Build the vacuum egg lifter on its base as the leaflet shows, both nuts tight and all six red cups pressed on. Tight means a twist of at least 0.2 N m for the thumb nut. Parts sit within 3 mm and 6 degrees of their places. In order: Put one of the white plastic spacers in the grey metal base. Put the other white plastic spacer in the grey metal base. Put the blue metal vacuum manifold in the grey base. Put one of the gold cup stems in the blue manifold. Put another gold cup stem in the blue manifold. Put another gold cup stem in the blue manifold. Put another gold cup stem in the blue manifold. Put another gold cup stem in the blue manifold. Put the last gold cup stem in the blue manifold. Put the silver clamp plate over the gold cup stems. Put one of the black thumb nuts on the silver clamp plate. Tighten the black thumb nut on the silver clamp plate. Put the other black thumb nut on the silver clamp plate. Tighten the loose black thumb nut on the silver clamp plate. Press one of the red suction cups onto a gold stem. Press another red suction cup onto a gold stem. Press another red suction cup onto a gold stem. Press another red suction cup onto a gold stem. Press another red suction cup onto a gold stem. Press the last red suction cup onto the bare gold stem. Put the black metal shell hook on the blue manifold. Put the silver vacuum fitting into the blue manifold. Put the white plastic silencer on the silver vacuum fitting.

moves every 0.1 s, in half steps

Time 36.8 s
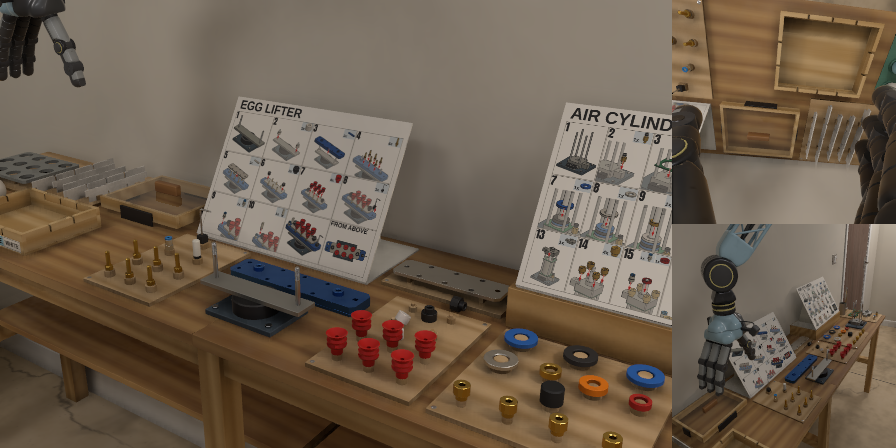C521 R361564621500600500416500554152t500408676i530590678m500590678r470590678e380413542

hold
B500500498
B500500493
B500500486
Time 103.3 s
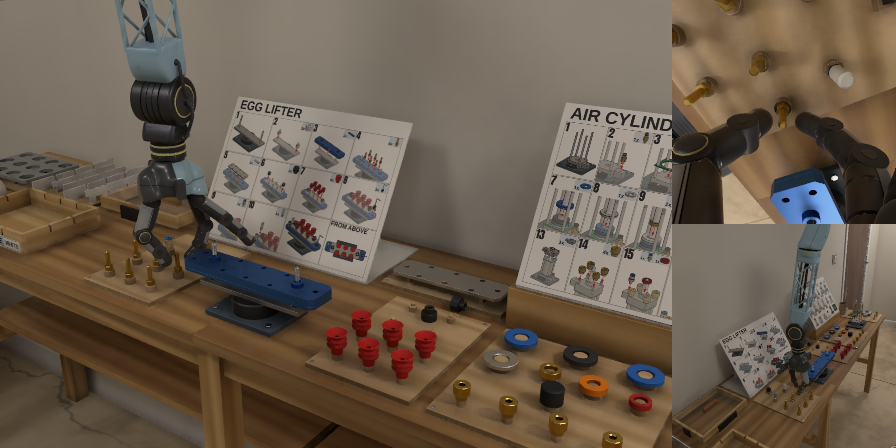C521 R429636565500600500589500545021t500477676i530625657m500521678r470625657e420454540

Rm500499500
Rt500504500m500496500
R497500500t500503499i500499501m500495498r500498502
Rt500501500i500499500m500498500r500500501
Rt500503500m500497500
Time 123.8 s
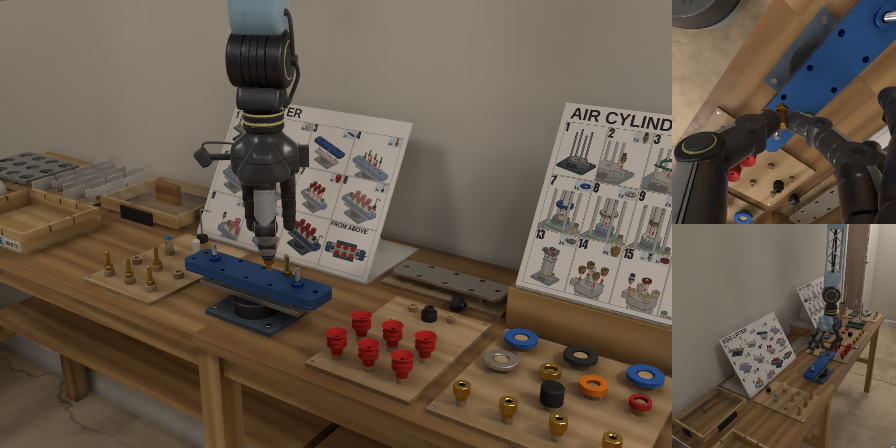C521 R473614522500600500498500600003t500485675i530595676m500511678r470594676e467429511

R500522500
R499516499
hold
R500502500
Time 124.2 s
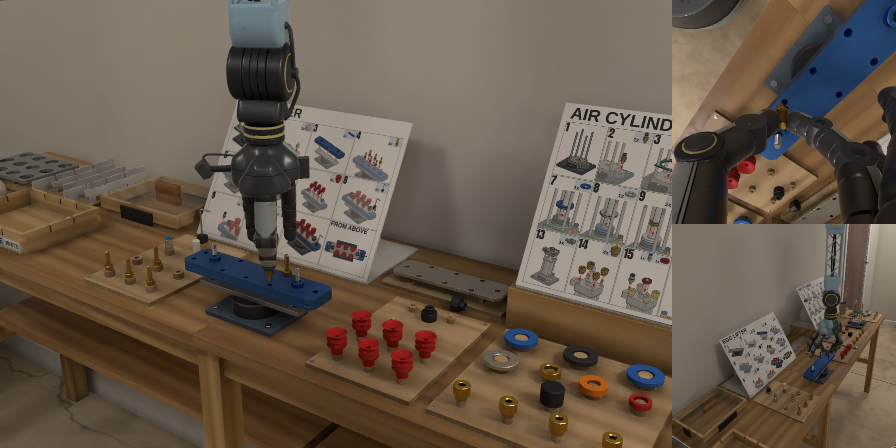C521 R473617521500600500498500600003t500485675i530595676m500511678r470594676e467433512

hold
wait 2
R500500500501500499500
R500502500506500500500
R499504501507500499500
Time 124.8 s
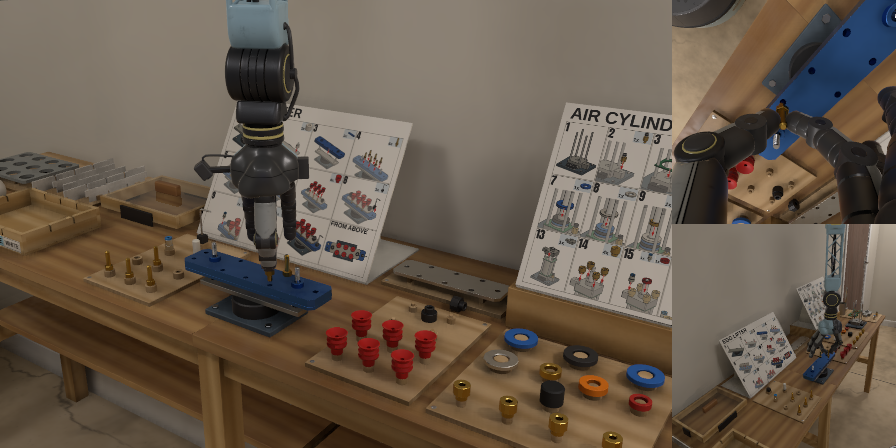C521 R473617522500600502498498600003t500485675i530595676m500511678r470594676e467433512

R500504500507500499500
R497502500
R499502499
R499504499
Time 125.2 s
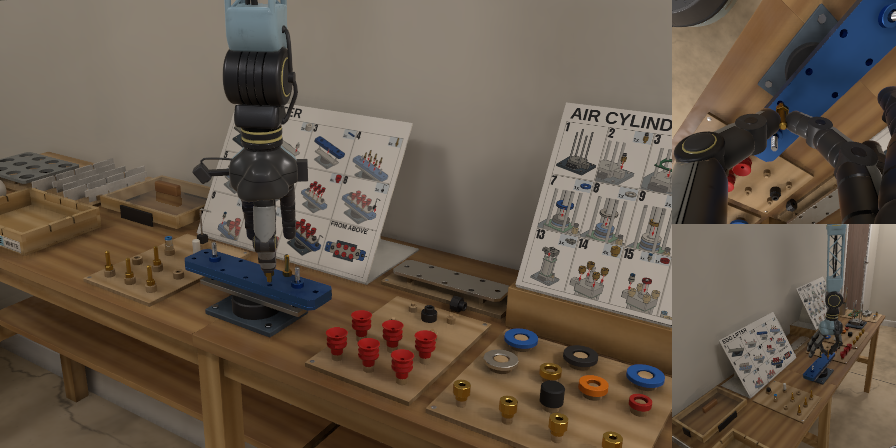C521 R473618522501600505498495600003t500485675i530595676m500511678r470594676e467434513

R499504499
R500504500
R500504500
hold
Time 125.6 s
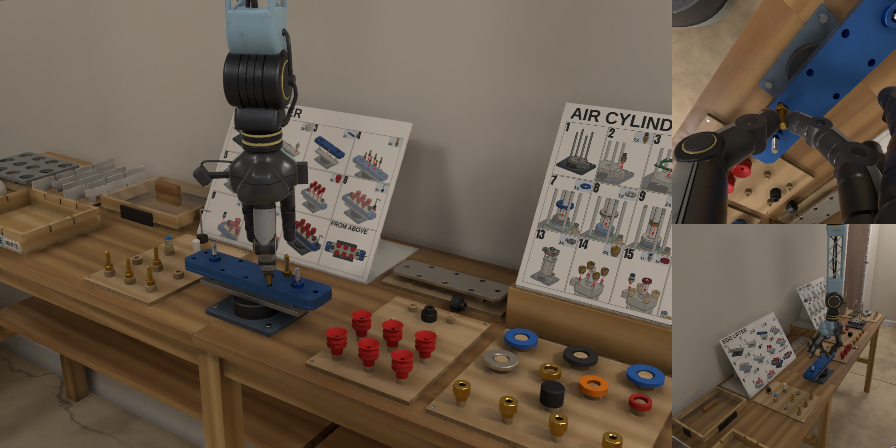C521 R473619522501600505498495600003t500485675i530595676m500511678r470594676e467435513

R499502499
R499502499
R499504499
R500504500
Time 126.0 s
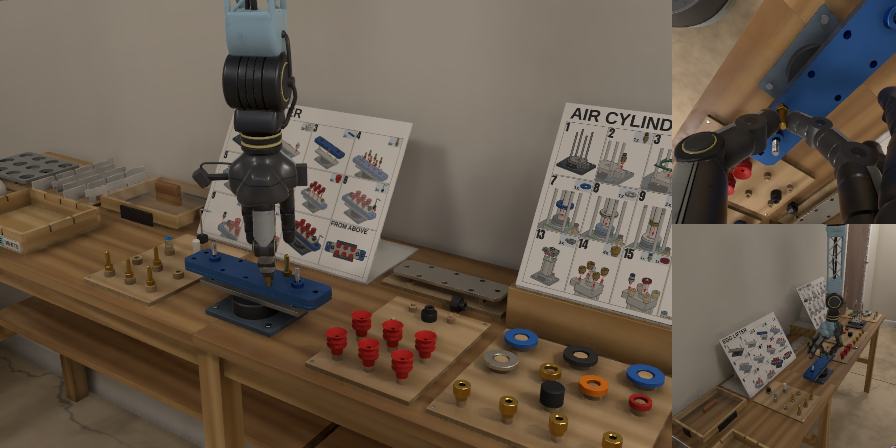C521 R473620522501600505498495600003t500485675i530595676m500511678r470594676e467435513

R500506500
R500506500
R500506500
R501506501
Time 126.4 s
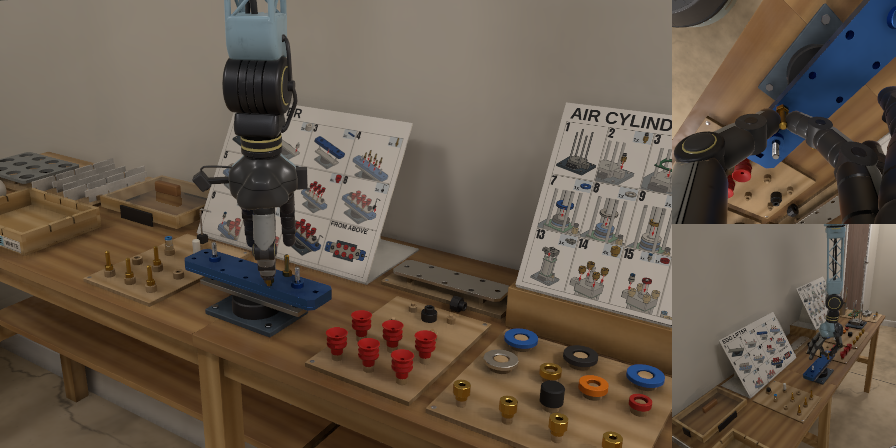C521 R473621522501600505498495600003t500485675i530595676m500511678r470594676e467437514

hold
R501504501
hold
R500504500
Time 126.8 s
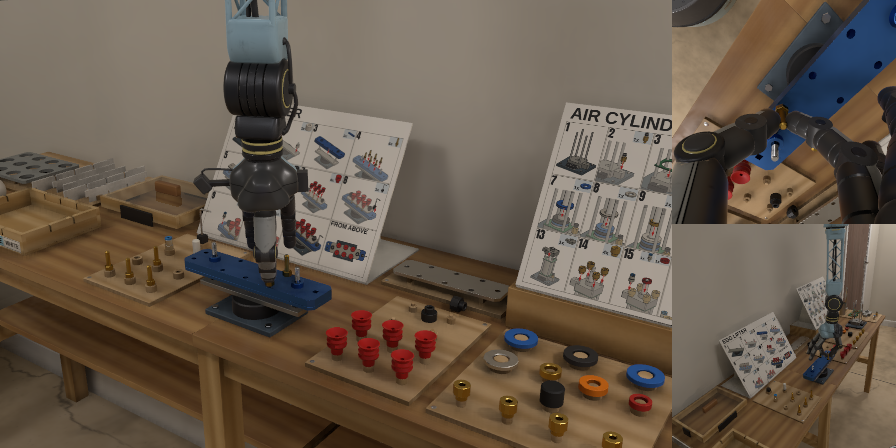C521 R473622522501600505498495600003t500485675i530595676m500511678r470594676e467438514

hold
R500502500
R500500500
hold
